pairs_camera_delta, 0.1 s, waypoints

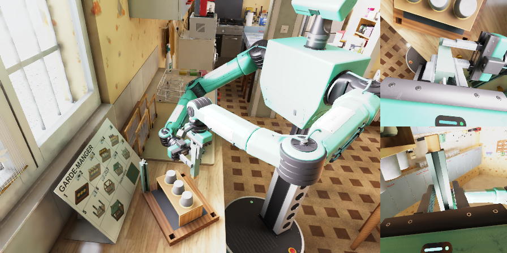R 18 148 971, 61 47 -64, 79 -32 52, 34. L 25 107 939, -5 82 57, -60 -48 64, 26. Base. Camera 837, 4 -83 -56

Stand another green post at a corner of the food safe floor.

R: position x=+1 y=+0 z=+1 rotation rx=-0.1 ry=-0.1 rz=+0.1 grip=+11 | L: position x=+0 y=+0 z=+0 rotation rx=-0.2 ry=+0.0 rz=+0.0 grip=-26 | base forward=+0 left=+0 turn_left=+0.0
